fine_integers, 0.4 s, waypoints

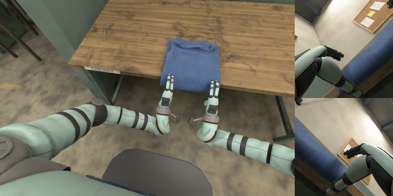R 522 -166 -8, 98 4 -21, 21 1 98, 81, tips 13 -11 103, 18 89 104, 3 90 105. L 514 18 -6, 98 4 -20, -20 -1 -98, 81, tips 13 11 103, 18 -89 104, 3 -90 105. Base. Head 14 52. Camera 150 17 511, 46 15 -88, 24 -97 -4
52181,-16605,-783,13362,13928,11271,8060,1270,-1075,10317,1802,8903,10427,332,8997,10480,51379,1753,-610,-13777,13217,-10795,8060,1286,1061,10323,1766,-8897,10427,298,-8983,10502,0,0,0,2432,9078

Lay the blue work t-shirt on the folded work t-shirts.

54643,-16448,-768,13358,13933,11276,8060,1270,-775,10417,1802,8703,10527,332,8697,10580,53847,1920,-560,-13793,13241,-10782,8060,1285,861,10423,1765,-8697,10527,298,-8683,10502,-22,2,0,2418,9076
